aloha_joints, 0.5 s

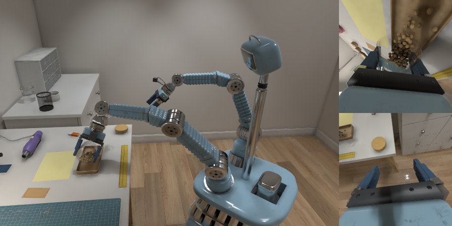R joints -66 33 -33 78 12 41 164, 537 180 118, 50 51 -70, 72 -69 1, 94. L joints 27 23 1 58 -54 77 111, 476 670 59, -5 61 -79, -73 -57 -39, 78. Torso joints 252. Camera -384 1166 738, 55 -70 -44, -78 -62 2
[0.464, 0.396, 0.015, 1.007, -0.937, 1.336, 1.939, 0.83, -1.157, 0.572, -0.579, 1.358, 0.213, 0.714, 2.859, 1.00, 0.252]

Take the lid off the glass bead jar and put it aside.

[0.470, 0.383, -0.015, 1.039, -0.992, 1.318, 1.923, 0.73, -1.157, 0.572, -0.578, 1.359, 0.213, 0.714, 2.859, 1.00, 0.252]
